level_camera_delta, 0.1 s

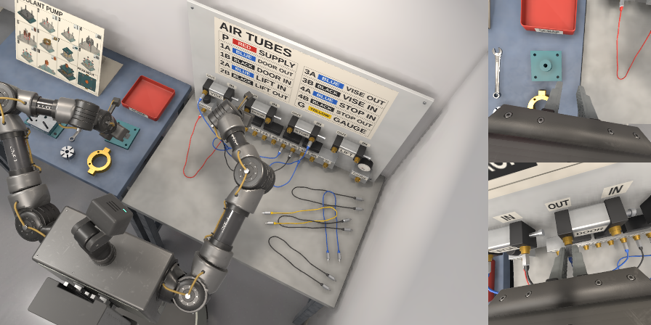R 64 1480 928, 27 80 54, 90 0 -44, 11. L -376 1490 843, 20 94 29, 82 0 -57, 28. Base. Camera 1692, 4 90 44, 100 -5 0

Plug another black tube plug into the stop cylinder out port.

R502501501502501499489 L501501502500500500500 B500500500
